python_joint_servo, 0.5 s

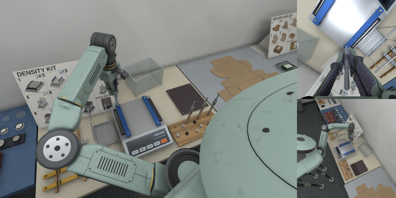R joints -49 108 71 97 69 105 98, 700 -26 1009, 0 0 -100, -46 89 0, 14. Torso joints 604. Base. Camera 207 156 1542, 51 -40 -76, -60 -80 1
arm.servo_j([-0.860, 1.891, 1.240, 1.700, 1.197, 1.837, 1.718])
arm.gripper.move(0.014)
torso.move(0.604)
base.move(0.000, 0.000, 0.000)

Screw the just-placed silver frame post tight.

arm.servo_j([-0.846, 1.851, 1.206, 1.703, 1.232, 1.879, 2.629])
arm.gripper.move(0.024)
